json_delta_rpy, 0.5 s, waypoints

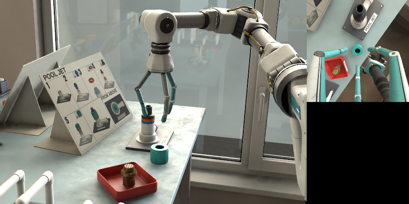R 454 -333 159, 0 -1 -100, -99 11 0, 75, tips 0 -44 199, 38 22 199, -38 22 199. Base. Camera 334 989 638, 10 -94 -31, -99 -11 2

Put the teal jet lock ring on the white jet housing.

{"arm": {"position": {"x": -6.5, "y": 16.8, "z": -62.1}, "rotation": {"roll": 0.5, "pitch": -0.1, "yaw": 37.1}, "thumb": {"thumb_x": 0.0, "thumb_y": 0.0, "thumb_z": -0.3}, "index": {"index_x": 0.4, "index_y": 0.1, "index_z": 0.0}, "middle": {"middle_x": -0.3, "middle_y": 0.2, "middle_z": 0.0}}, "base": {"forward": 0.0, "left": 0.1, "turn_left": 0.0}}
